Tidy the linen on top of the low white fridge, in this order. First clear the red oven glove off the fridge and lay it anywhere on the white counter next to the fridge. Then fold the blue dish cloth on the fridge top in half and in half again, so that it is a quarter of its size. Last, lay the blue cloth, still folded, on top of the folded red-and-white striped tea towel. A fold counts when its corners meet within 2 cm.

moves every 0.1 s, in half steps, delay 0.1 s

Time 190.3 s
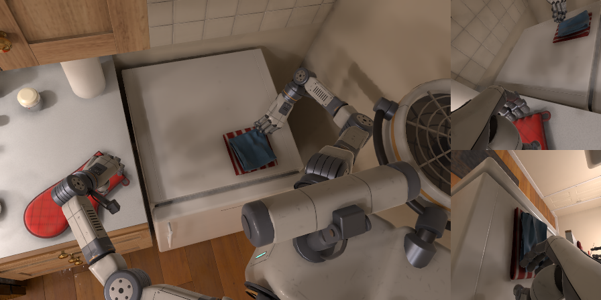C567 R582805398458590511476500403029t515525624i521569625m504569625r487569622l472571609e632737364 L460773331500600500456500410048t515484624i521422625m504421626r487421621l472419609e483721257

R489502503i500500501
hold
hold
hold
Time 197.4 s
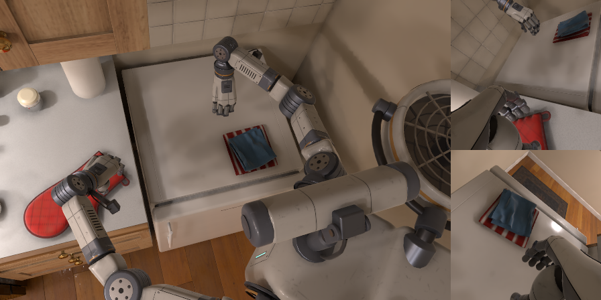C567 R544788410495597524520524405052t515513624i521580625m504580625r487581622l472583610e588733381 L460773331500600500456500410048t515484624i521422625m504421626r487421621l472419609e483721257

hold
hold
hold
hold
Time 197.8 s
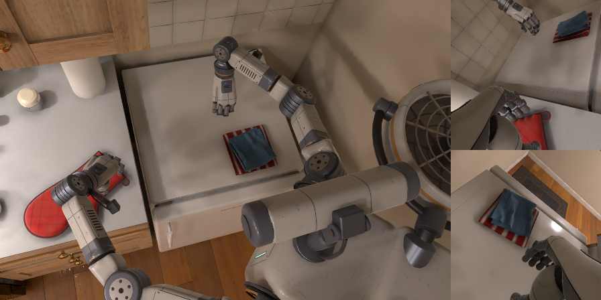C567 R544788410495597524520524405052t515513624i521580625m504580625r487581622l472583610e588733381 L460773331500600500456500410048t515484624i521422625m504421626r487421621l472419609e483721257

hold
hold
hold
hold
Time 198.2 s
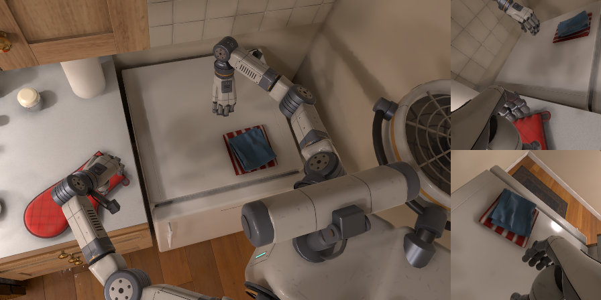C567 R544788410495597524520524405052t515513624i521580625m504580625r487581622l472583610e588733381 L460773331500600500456500410048t515484624i521422625m504421626r487421621l472419609e483721257

done
